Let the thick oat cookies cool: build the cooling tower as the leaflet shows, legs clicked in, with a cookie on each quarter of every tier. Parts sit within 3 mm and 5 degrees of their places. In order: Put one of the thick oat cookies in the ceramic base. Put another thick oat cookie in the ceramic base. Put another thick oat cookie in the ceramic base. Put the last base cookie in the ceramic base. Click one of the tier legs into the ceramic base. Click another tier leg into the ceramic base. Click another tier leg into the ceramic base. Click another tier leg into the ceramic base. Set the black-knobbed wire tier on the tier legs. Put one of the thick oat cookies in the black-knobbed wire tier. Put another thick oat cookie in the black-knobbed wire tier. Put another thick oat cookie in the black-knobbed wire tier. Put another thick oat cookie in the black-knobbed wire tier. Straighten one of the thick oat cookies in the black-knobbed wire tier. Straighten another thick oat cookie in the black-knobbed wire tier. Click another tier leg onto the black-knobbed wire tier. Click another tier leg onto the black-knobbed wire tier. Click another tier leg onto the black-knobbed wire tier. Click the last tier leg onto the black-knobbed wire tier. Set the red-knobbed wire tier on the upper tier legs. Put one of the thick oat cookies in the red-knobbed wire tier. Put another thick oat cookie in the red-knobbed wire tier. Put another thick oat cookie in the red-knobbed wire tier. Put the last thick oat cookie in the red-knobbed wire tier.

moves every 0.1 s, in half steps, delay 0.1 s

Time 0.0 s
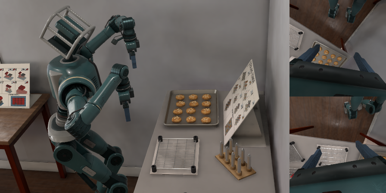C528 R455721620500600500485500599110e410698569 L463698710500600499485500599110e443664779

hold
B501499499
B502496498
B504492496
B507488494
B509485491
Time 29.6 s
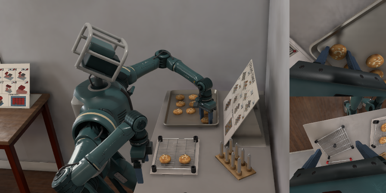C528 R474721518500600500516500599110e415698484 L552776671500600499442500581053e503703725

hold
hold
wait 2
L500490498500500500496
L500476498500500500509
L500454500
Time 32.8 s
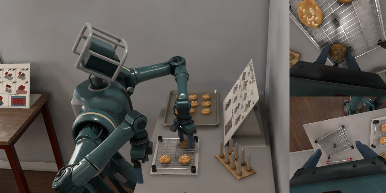C528 R474721518500600500516500599110e416698484 L520770617500600499442500581052e520699690

hold
hold
hold
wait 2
L500486500
L502470500
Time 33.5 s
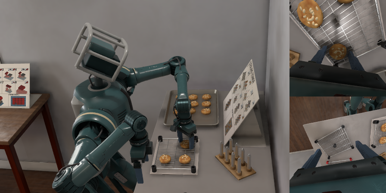C528 R474721518500600500516500599110e416698484 L520769617500600499442500581068e520699690

L501446511
L500432525
L497446553
L495472577e471482577
Re500500500 L496490592
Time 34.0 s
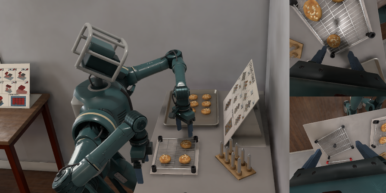C528 R474721518500600500516499599110e415698484 L520756627500600499442501581068e516692702

L497496596
L496500598
L496502598
L496504598
L496504598
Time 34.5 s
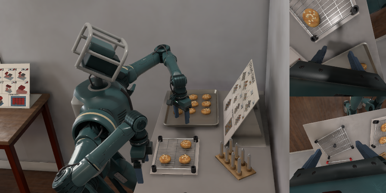C528 R474721518500600500516500599110e416698484 L519755654500600499442501581068e500695727

L495502596
L493502593
L493500595
L494502599
L496506598
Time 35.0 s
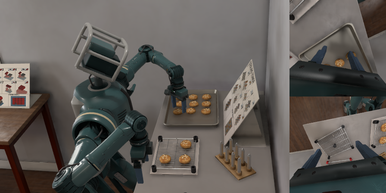C528 R474721518500600500516500599110e416698484 L518756681500600499442501581068e476700744

L498514592
L496532575
L496548557
L498558533
L501558513
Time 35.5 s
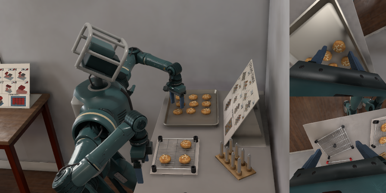C528 R474721518500600500516500599110e416698484 L517766699500600499442501581068e461704749

L501548502
L499538498
L500524498
L500514500
L500506500
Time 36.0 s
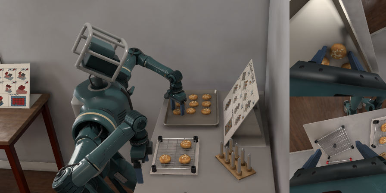C528 R474721518500600500516500599110e416698484 L517775700500600499442500581068e462705749

L500502500
hold
L500500500500500500497
L500500500500500500496
hold
L500500500500500500497
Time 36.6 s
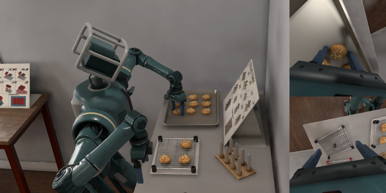C528 R474721518500600500516500599110e416698484 L517776700500600499442500581064e462705749

hold
L500500500500500500497
hold
L500500500500500500497
hold
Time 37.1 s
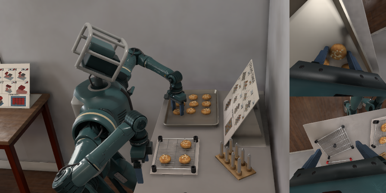C528 R474721518500600500516500599110e416698484 L517776700500600499442500581055e462705749

L500500500500500500497
hold
L500500500500500500497
hold
hold
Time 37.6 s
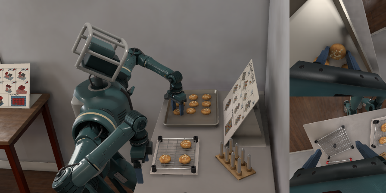C528 R474721518500600500516500599110e416698484 L517776700500600499442500581052e462705749

L500500500500500500496
L500500500500500500509
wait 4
L500488498
L500474498
L500456500
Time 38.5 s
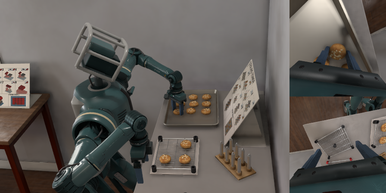C528 R474721518500600500516500599110e416698484 L517774699500600499442500581052e462705749

L499438498
L497430481
L492436459
L485460437
L480482421e556484483
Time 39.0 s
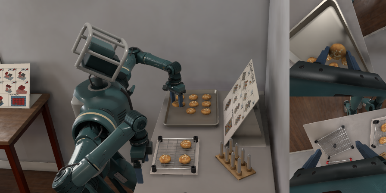C528 R474721518500600500516500599110e416698484 L516758693500600499442501581052e466703748

Re500500500 L481494411
L481498409e578478468
Re506510499 L481498409
L479496408e582474450
Re504510499 L481498409
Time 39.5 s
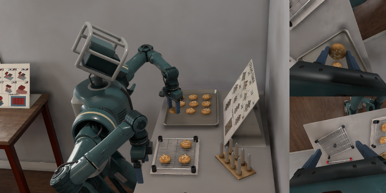C528 R474721518500600500516500599110e416699483 L510756669500600500442500581052e488697738

L485498410
L483500411
L479500408
L477500408
L477500410e558484405
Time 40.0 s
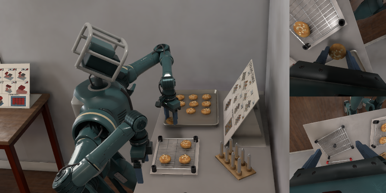C528 R474721518500600500516500599110e416698483 L504756644500600500442500581052e509693715

Re500500500 L478502414
L480506421
L483520434
L488536450
L493542469
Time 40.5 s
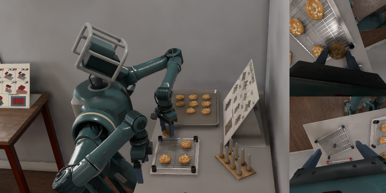C528 R474721518500600500516500599110e416698483 L499759622500600500442500581052e519693692

L497540487
L499536498
L500528502
L501518502
L502510500
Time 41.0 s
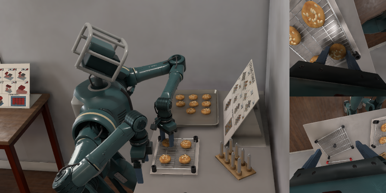C528 R474721518500600500516500599110e416698483 L498769620500600500442500581052e520698690

L500504500
L500502500
hold
hold
L500500500500500500515
hold
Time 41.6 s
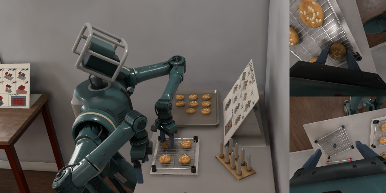C528 R474721518500600500516500599110e416698483 L498770620500600499442500581052e520698690

hold
hold
hold
hold
L500486502
L501470502
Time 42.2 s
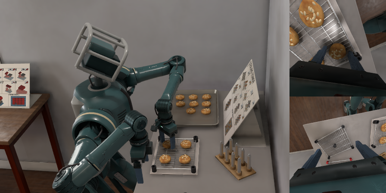C528 R474721518500600500516500599110e416698483 L498769620500600499442500581067e520698690

L502448507
L505432514e488456524
Re500500500 L515432532
L522444551
L530466569
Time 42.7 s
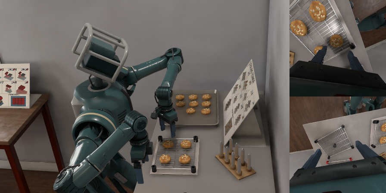C528 R474721518500600500516500599110e416698483 L502752627500600499442501581067e516689700

L537486577
L540494582
L540498582
L538496581
L538494581
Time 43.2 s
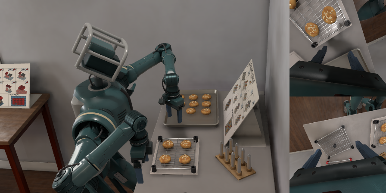C528 R474721518500600500516500599110e416698483 L512750649500600499442501581067e503692724

L540494582
L539498584
L537498583e443510546
L537498583
L538496581
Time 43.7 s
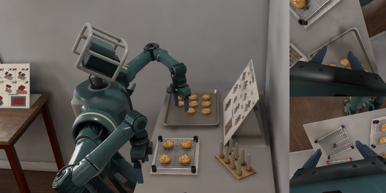C528 R474721518500600500516500599110e416698484 L523749672500600499442501581067e487696738

L538496579
L537496577
L535498575
L529498567
L522496555
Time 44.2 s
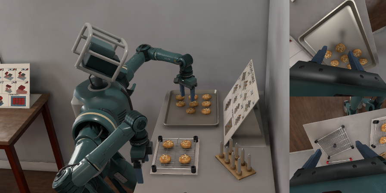C528 R474721518500600500516500599110e416698484 L532748693500600499442501581067e477699744

L516496537
L509498521
hold
L501500502
hold
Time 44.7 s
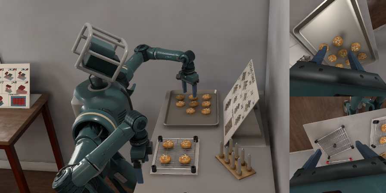C528 R474721518500600500516500599110e416698484 L535748698500600499442500581067e476700744

hold
E498500
E481506
E452517
E422528
E405535
E410533
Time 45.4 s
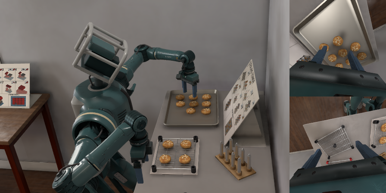C528 R474721518500600500516500599110e416698483 L535748698500600499442500581067e476700744

E436523
hold
hold
hold
hold
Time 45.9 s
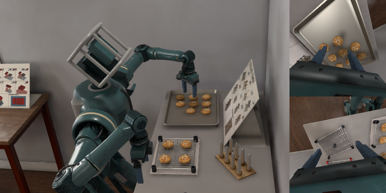C528 R474721518500600500516500599110e416698483 L535748698500600499442500581067e476700744

hold
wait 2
R502500499
R506502500504502499500
R516506504508504500500e506510498
R524510506514504498500e522528496
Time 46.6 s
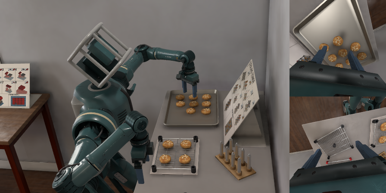C528 R476721519501600503517497598110e417699483 L535748698500600499442500581067e476699744

R535514507518506497500e528536497
R542516512522508498500e534540497
R553518519525508500500e545542499
R564522525527508501500e554544502
R573526533527508501500e564546506
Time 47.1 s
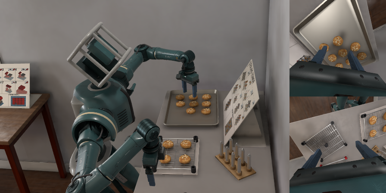C528 R489726523502597525524475594110e428711483 L535748698500600499442500581067e476699744

R579528541528508505500e573546512
R586528552527508507500e584542519
R591530563523506508500e591532526
R592530575519504509500e598524534 Le500498500
R591530586514502513500e602514544
